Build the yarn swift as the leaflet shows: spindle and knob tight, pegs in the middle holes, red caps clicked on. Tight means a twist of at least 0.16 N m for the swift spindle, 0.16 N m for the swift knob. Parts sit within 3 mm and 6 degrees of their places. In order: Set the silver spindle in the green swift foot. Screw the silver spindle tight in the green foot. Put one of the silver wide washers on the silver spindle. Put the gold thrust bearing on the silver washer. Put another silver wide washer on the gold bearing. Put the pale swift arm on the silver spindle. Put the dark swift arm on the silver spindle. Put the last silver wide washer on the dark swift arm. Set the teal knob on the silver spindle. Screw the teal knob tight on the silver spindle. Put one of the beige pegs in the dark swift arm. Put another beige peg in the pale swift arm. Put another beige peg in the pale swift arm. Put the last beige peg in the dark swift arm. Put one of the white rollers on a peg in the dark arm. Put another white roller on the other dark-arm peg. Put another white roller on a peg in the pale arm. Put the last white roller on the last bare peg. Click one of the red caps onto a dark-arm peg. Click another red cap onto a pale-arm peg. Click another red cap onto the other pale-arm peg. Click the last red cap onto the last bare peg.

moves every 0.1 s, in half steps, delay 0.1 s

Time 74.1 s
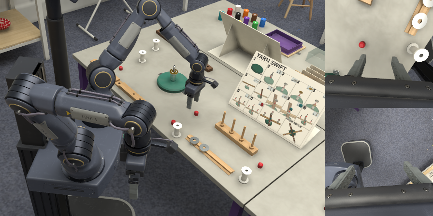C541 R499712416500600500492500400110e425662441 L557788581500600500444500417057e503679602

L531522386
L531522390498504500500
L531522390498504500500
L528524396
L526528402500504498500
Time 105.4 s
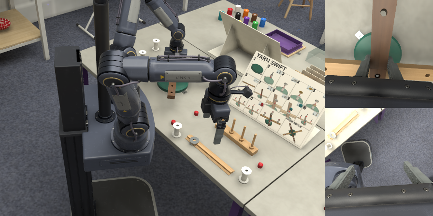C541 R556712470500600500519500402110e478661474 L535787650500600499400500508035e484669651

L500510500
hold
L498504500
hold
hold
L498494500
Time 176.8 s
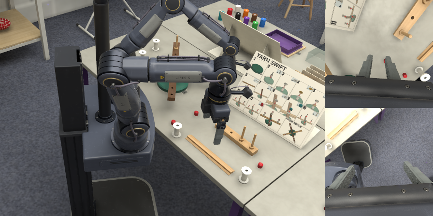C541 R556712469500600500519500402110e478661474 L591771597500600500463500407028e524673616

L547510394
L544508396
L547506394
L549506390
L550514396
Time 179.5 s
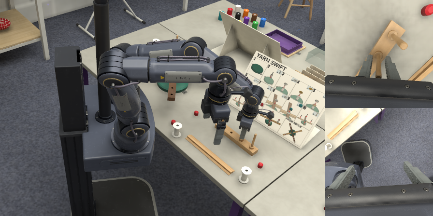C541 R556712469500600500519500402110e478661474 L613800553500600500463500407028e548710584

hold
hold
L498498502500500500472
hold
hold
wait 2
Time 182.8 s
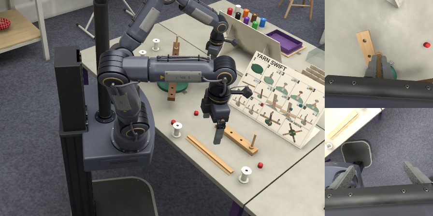C541 R556712470500600500519500402110e478661474 L582771650500600500463500407009e515674637

L491518529
L497518510
hold
hold
hold
hold
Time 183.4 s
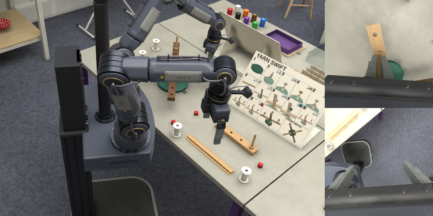C541 R556712470500600500519500402110e478661474 L580774656500600500463500407009e515675640

hold
L498498496
hold
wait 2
L496502502
L494506501
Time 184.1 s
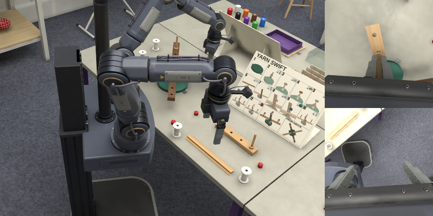C541 R556712470500600500519500402110e478661474 L580774655500600500463500407009e515675640

L494510501
L496514502
L498518502
L498520502
L498520500
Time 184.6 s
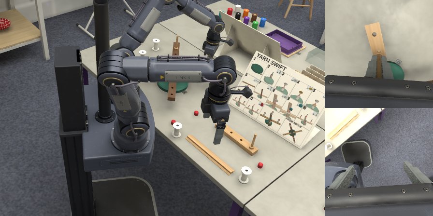C541 R556712470500600500519500402110e478661474 L580778656500600500463500407009e516676641

L498518500
L498514500
hold
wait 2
L498498500500500498519
hold
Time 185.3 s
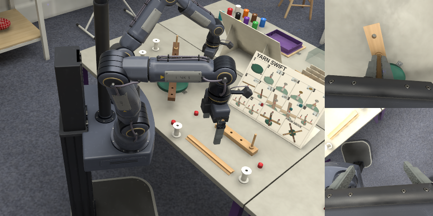C541 R556712470500600500519500402110e478661474 L580781656500600500463500407009e517677641

hold
hold
hold
hold
hold
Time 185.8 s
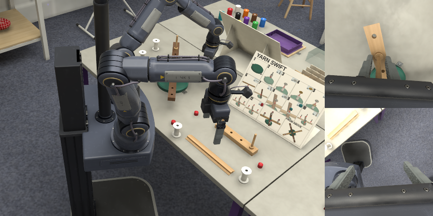C541 R556712470500600500519500402110e478661474 L580781656501600500463500407028e517677641

hold
L498476500
L496452498
L498432498
L498422500
L498416502
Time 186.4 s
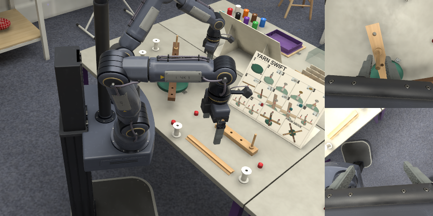C541 R556712470500600500519500402110e478661474 L580771656501600500463500407028e513674640

L496414502
L496424500
L498444500
L498470500
hold
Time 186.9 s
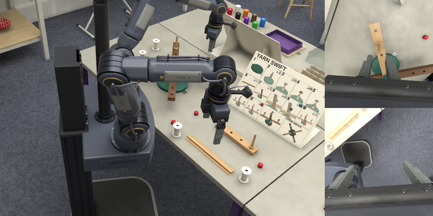C541 R556712470500600500519500402110e478661474 L580753656501600500463500407028e507669638

hold
hold
B499500505
B496498518
B491497536
L496498500 B487495552
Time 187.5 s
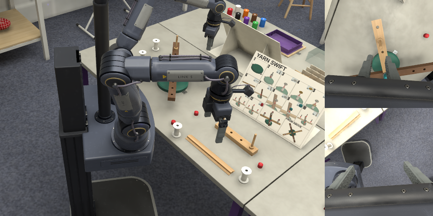C541 R558712472500600500522500402110e479661474 L575753659500600500466500406028e504669639

B485494562
B485493563
B486495557
B490496543
B495498523
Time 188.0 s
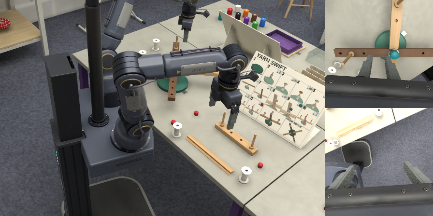C541 R566712489500600500542500409110e490661474 L543752675501600500487500401028e477669640

hold
hold
hold
hold
L508504475
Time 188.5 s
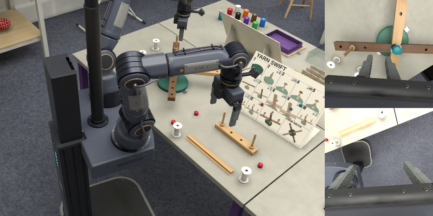C541 R567712490500600500544500410110e490661474 L542753676501600500488500401028e476669640

L523510446
L536516417
L544518402
L548522398
L550522398
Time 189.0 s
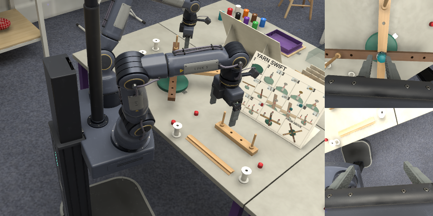C541 R567712490500600500543500410110e490661474 L551757656500600500488501401028e481669635

L552522399
L552520401
L550520404
L550520402
L548520404
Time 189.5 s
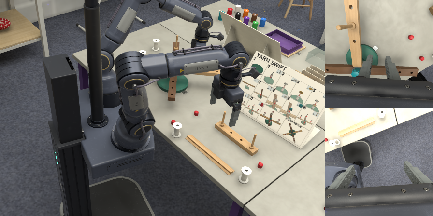C541 R567712490500600500543500410110e490661474 L564762633500600501488501401028e491671629

L548522402
L548522400
L548524396
L548524398
L550526398
